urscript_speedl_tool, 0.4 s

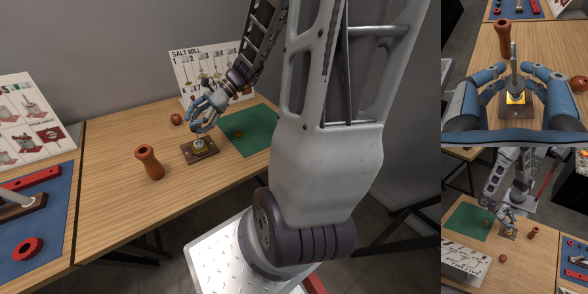R -94 335 398, -72 57 -39, -48 0 88, 22, tips 18 -21 145, 18 17 144, -18 26 146, -18 -25 146. Camera 483, 0 76 65, 100 0 0

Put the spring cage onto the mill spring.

speedl(in_tool([-0.021, 0.000, 0.015, 0.00, 0.00, 0.00]), a=5)
rq_move(211)
set_thumb([0.000, 0.000, 0.000])
set_index([0.000, 0.000, 0.000])
set_middle([0.000, 0.000, 0.000])
set_ring([0.000, 0.000, 0.000])
